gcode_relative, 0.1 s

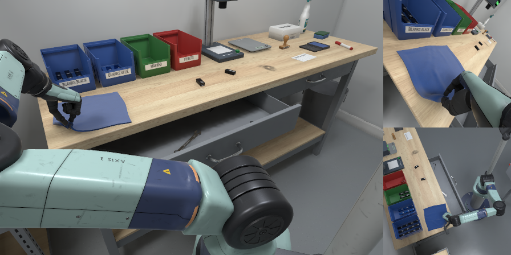R 548 -226 191, 8 7 -99, -38 -92 -9, 0, tips 16 38 123, 16 56 124, 6 45 63, -10 42 56, -22 42 51. Camera 52 280 596, 18 -80 -58, -97 -22 0

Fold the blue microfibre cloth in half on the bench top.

G91 G1 X-4.9 Y-14.5 Z2.7 A1.8 B-2.5 C0.4 S0.0
